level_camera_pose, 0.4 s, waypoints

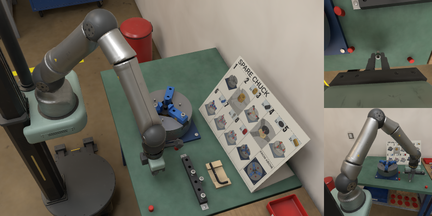R -14 1088 595, 0 100 0, 31 0 -95, 15. Base. Camera 1140, 1 78 63, 100 -1 0
R496772399500600500531500405015 B500500500

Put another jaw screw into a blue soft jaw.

R491749429500600500531500405000
